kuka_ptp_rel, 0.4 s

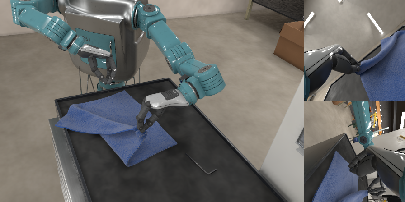R joints 113 -11 -89 54 -44 54 96, 514 236 972, 24 43 -87, -64 74 19, 0, tips 13 42 123, 22 50 125, 3 51 126. L joints 88 42 -14 37 87 -85 -62, 687 432 976, 31 -34 -89, -63 63 -45, 0, tips 16 -39 125, 20 -52 126, 5 -50 125. Torso joints 167. Camera 1237 609 1488, -77 -22 -59, -33 94 8

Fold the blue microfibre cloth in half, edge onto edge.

R: PTP_REL {A1 -0.01, A2 -0.30, A3 -0.05, A4 -0.18, A5 -0.03, A6 -0.12, A7 0.06}
R: SET_middle({middle_x 0.9, middle_y -0.4, middle_z -0.8})
L: PTP_REL {A1 0.85, A2 -0.18, A3 -0.10, A4 -1.97, A5 0.04, A6 -0.74, A7 -0.93}
